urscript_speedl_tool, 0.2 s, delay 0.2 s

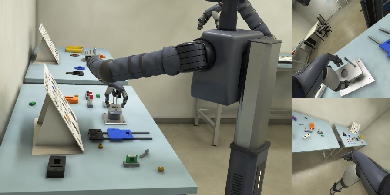R 346 197 2171, 0 100 0, -79 0 61, 96, tips 15 -12 123, 21 106 124, 4 106 125, -13 107 122, -28 104 102. L -105 561 1874, 1 100 1, -97 1 -24, 53, tips 15 -12 124, 23 -80 125, 7 -80 125, -10 -41 63, -22 -39 58. Base. Camera 1490, 2 27 96, 100 -8 0

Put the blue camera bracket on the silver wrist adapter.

speedl(in_tool([0.000, 0.000, 0.000, 0.00, 0.00, 0.00]), a=5) # right
rq_move(0) # right
set_thumb([0.000, 0.000, 0.000]) # right
set_index([0.000, 0.000, 0.000]) # right
set_middle([0.000, 0.000, 0.000]) # right
set_ring([0.000, 0.000, 0.000]) # right
set_little([0.000, 0.000, 0.000]) # right
speedl(in_tool([0.002, 0.002, -0.064, 0.00, 0.00, 0.00]), a=5) # left
rq_move(118) # left
set_thumb([0.000, 0.000, 0.000]) # left
set_index([0.000, 0.000, 0.000]) # left
set_middle([0.000, 0.000, 0.000]) # left
set_ring([0.000, 0.000, 0.000]) # left
set_little([0.000, 0.000, 0.000]) # left
set_base([0.000, 0.000, 0.00])
